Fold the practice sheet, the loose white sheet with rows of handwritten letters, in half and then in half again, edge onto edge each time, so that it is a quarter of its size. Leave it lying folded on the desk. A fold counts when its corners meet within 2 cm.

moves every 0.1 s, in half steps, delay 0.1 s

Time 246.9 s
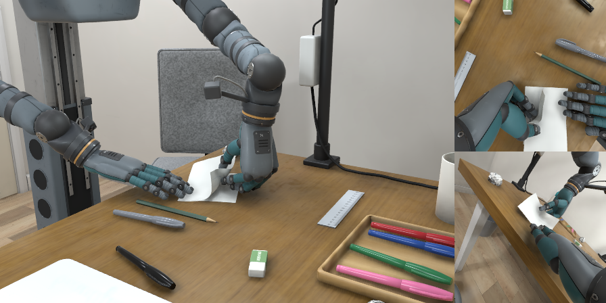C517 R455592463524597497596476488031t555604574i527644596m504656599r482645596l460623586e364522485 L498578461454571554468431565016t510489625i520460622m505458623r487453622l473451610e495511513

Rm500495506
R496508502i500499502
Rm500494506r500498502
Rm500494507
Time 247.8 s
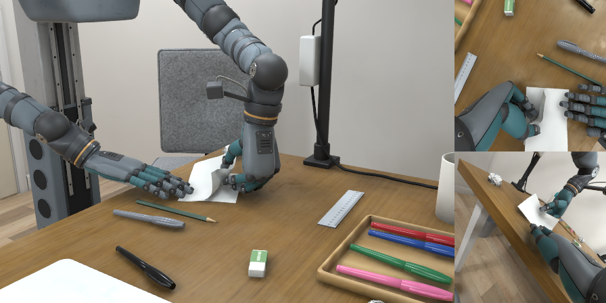C517 R455592463525597497596475488031t555604574i527644597m504655600r482645597l460623586e364522484 L499577459454571554469431565016t510489625i520460622m505458623r487453622l473451610e495508511

Rm500493507 L526486490499498498500
L529482491497496495500
L529480495494494492500e524484513
Rm500492508 L527476501492492488500
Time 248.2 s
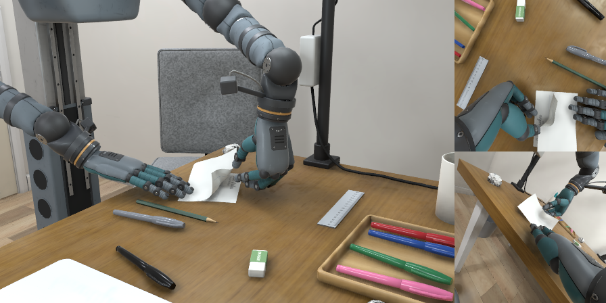C517 R456592463525597497596474488030t555604574i527643597m505655600r483645597l460623586e364522485 L505575457455572553467431565016t510489625i520460622m505458623r487453622l473451610e496502506

Rm500492509 L521476508491490486500
L513476509489490485500
Rm500492509 L510478511490490487500
Rm500491509 L507476510491492486500
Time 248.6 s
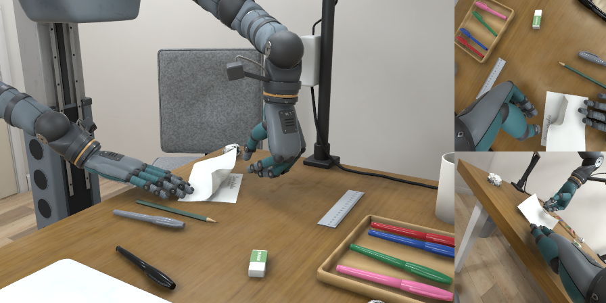C517 R456592463525597497596475488030t555604574i527643597m505654601r482645598l460623586e364522485 L510570456458579546457439566016t510489625i520460622m505458623r487453622l473451610e504502515

L505476506492492488500
L503476507490494489500
Rm500491510 L503478507490494489500
L503480507491494491500
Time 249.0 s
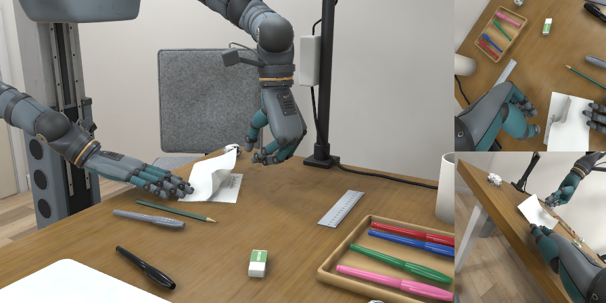C517 R456592463525597497596474488030t555604574i527643597m505654601r482644598l460623586e364522485 L512565458465586536446450568016t510489625i520460622m505458623r487453622l473451610e509502524

Ri500500501 L503482505494494492500
Rr499500501 L500482504494496492500
L500484504492496493500
Ri500499500 L498484505492496493500
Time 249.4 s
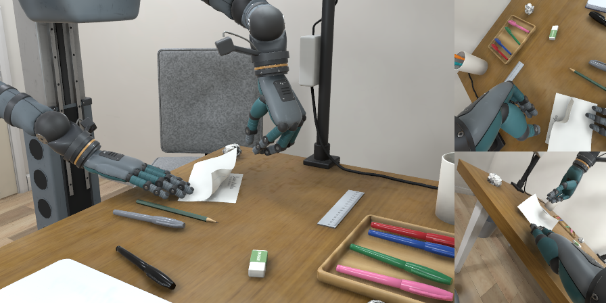C517 R456592463525597497596474488030t555604574i527643597m504654601r482645598l460623586e364522485 L513561459470591530440458568016t510489625i520460622m505458623r487453622l473451610e511502528

Rr500501499 L498488505
Ri500500499r500501498 L499496503499498498500
Rm500491509
Rr500501498 L498500501
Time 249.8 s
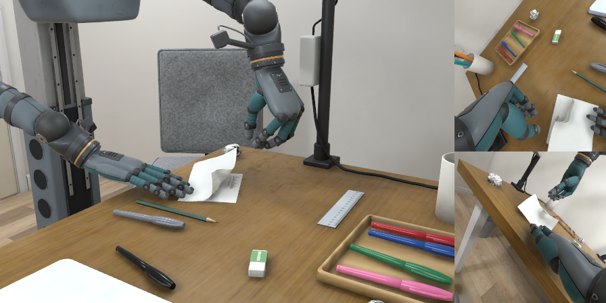C517 R456592463525597497596474488030t555604574i527643597m504654601r482645598l460623586e364522485 L513559459472593526437462568016t510489625i520460622m505458623r487453622l473451610e512502531

Rr500501498
Rm499490510r501501498 Lt502495501i500499501m499498501r500498500l499499500
L495498503499496498500t505480500i501484504m499486503r500490500l500490500e503494501
Rr501501497 L490494502498492496500t504475500i501484504m499486502
Rr501501497 L486492502498488496500t503482499i501487503m500492500r500493500l500494500
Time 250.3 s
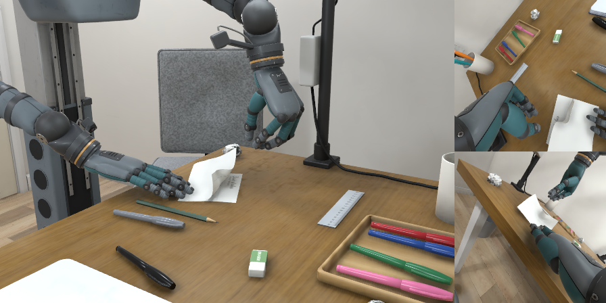C517 R456592463526597497596474488030t555604574i527643597m504654601r482644599l460623586e364522485 L513559459472593525436463567012t512483625i520458623m504454624r487450621l472449610e512502531

Rr501501496 L480492505498484496500t501490499i501494500m500497500l500497500
Rm499490510r501502496 L478492506498484496500i501494500
Rr500503494 L476494505498484496500i500498499
Rr500501500 L474496501498482496500t500499500i500497500
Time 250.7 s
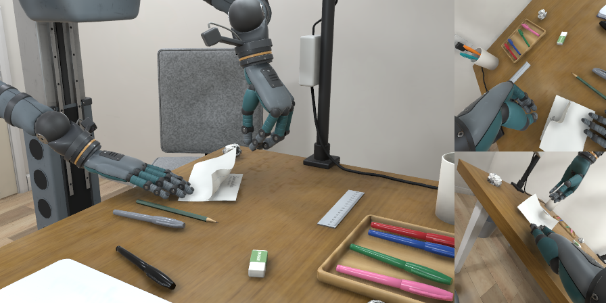C517 R456592463525597497596474488030t555604574i527643596m504654601r483645597l460623586e364522484 L509557460473594521428466561003t515464624i521447625m504445625r487443621l473441610e512502532

Rr500498503 L473496499498482496500m500499500
Rm500489511r500498504 L471498500498480496500
L467500500497480495500
L466498498497480495500
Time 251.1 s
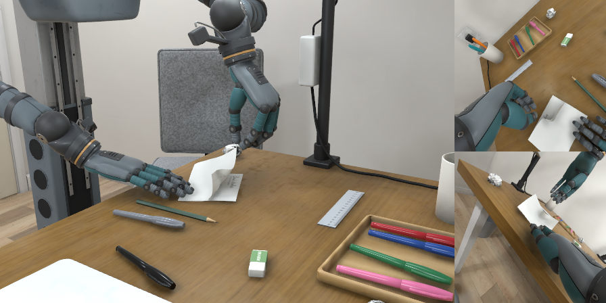C517 R456592463525597497596474488030t555604574i527643596m504654601r483645597l460623586e364522484 L504556460473595516420468552004t515463624i521444625m504444625r487443621l473441610e510505531

Rr500500499 L468498497497478495500
Rr500501498 L466500498498476492500
Rm500488511r500500499 L463500497498476492500
Rr500499501 L460506495498476492500
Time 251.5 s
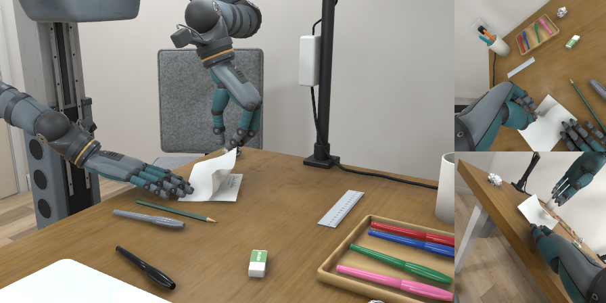C517 R456592463525597497596474488030t555604574i527643596m504654601r483645597l460623586e364522484 L497556459476597509410474536005t515463624i521444625m504443625r487443621l473441610e507508528

L455516493498476490500
Rm500488512 L456522492498480492500
Rm500487512 L463528493499484494500e473514475
Rm500487513 L476532496498488496500
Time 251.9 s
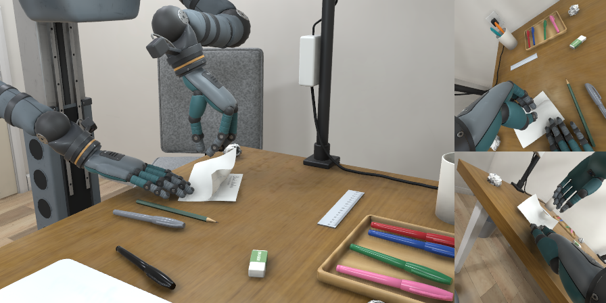C517 R456592463525597497596474488030t555604574i527643596m504654601r483645597l460623586e364522484 L488559457481598504404480520005t515463624i521444625m504443625r487443621l473441610e500512522

L488534499499494498500
L495536503
L496538502
L496528502
